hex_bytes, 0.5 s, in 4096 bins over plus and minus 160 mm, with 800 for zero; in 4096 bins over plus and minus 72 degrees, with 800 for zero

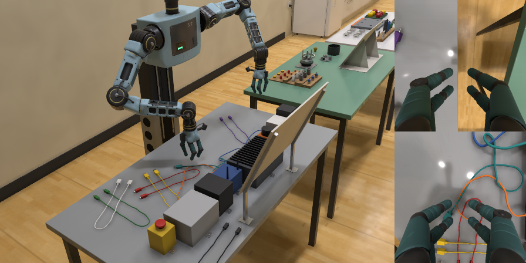R -78 977 1525, 1 100 0, 60 0 -80, 28, tips 19 -22 131, 19 22 131, -19 22 131, -19 -21 131. L 307 930 2096, 0 100 0, 60 0 80, 24, tips 19 20 131, 19 -20 131, -19 -21 131, -19 21 131. Base. Camera 1051, -3 49 87, 100 6 0

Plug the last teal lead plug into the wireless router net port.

70676781D7FE7F99C6C0D800800800800800800800800800800800800800800800800800800C7F800800800800800800800800800800800800800800800
